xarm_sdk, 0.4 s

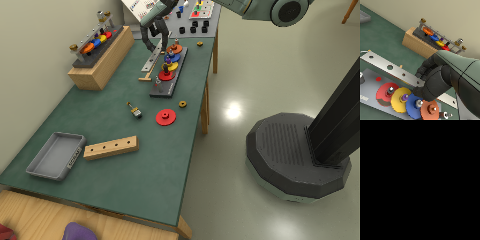R 732 28 932, 0 12 -99, 100 -7 -1, 24, tips 18 32 148, 30 74 150, 9 76 150, -14 51 67. Base. Camera 450 665 1310, 24 -58 -78, -97 -20 -15
arm.set_servo_cartesian([731.8, 28.1, 931.9, -179.4, -6.6, 85.7])
arm.set_gripper_position(176)
arm.move_thumb(17.8, 32.0, 148.4)
arm.move_index(30.1, 74.2, 150.0)
arm.move_middle(8.9, 75.7, 149.8)
arm.move_ring(-13.7, 51.4, 67.4)
base.move(0.0, 0.0, 0.0)

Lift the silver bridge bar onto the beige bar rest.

arm.set_servo_cartesian([766.4, 16.4, 924.5, -179.8, -6.3, 85.7])
arm.set_gripper_position(67)
arm.move_thumb(21.5, 61.7, 138.4)
arm.move_index(27.9, 57.8, 144.9)
arm.move_middle(7.8, 62.3, 144.3)
arm.move_ring(-13.6, 50.6, 67.9)
